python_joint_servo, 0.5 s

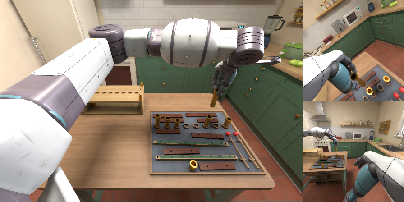R joints 13 57 64 111 116 -101 3, 401 -552 1152, -7 55 -83, 92 35 15, 119, tips 21 -13 152, 30 130 154, 6 130 155. L joints 127 38 -92 103 59 -95 96, 801 134 1059, 1 0 -100, -85 -53 -1, 23, tips 21 -35 153, 34 -78 154, 9 -78 155. Torso joints 413. Base. Head 40 38. Camera 210 56 1377, 60 51 -61, 65 -76 0
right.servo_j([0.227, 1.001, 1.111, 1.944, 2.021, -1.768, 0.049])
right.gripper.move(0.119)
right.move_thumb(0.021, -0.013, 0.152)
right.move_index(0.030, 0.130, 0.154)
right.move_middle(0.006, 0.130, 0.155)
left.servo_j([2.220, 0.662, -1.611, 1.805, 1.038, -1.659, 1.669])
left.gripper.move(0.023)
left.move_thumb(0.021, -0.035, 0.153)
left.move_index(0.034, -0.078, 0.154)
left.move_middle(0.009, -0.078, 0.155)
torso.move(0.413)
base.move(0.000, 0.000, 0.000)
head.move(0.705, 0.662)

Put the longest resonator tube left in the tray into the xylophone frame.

right.servo_j([0.228, 1.004, 1.114, 1.945, 2.023, -1.769, 0.052])
left.servo_j([2.264, 0.920, -1.604, 1.983, 1.068, -1.648, 1.582])
left.gripper.move(0.008)
left.move_thumb(0.022, -0.048, 0.150)
left.move_index(0.033, -0.072, 0.152)
left.move_middle(0.009, -0.072, 0.152)
torso.move(0.411)
